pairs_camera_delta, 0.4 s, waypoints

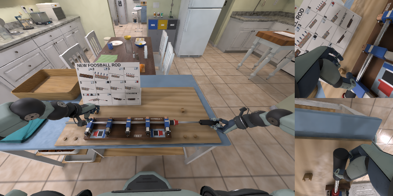R 379 147 584, -76 -19 62, 3 95 32, 15, tips 13 21 104, 12 58 105, 5 38 53, -8 37 47. L -295 102 553, 0 68 73, -32 69 -64, 24, tips 13 -14 91, 14 -65 91, 6 -36 63, -8 -34 55. Base. Camera 1411, 0 -68 -73

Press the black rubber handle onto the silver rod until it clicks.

R: position x=-20 y=+0 z=+0 rotation rx=+0.0 ry=-0.1 rz=+0.0 grip=-14 thumb thumb_x=+2 thumb_y=+24 thumb_z=-7 index index_x=+4 index_y=-22 index_z=-7 middle middle_x=+0 middle_y=+0 middle_z=+0 ring ring_x=+0 ring_y=+0 ring_z=+0 | L: position x=+1 y=+0 z=+0 rotation rx=+0.0 ry=+0.0 rz=-0.1 grip=+1 thumb thumb_x=+0 thumb_y=+0 thumb_z=+0 index index_x=+0 index_y=+0 index_z=+0 middle middle_x=+0 middle_y=+0 middle_z=+0 ring ring_x=+0 ring_y=+0 ring_z=+0 | base forward=+0 left=+0 turn_left=-0.1
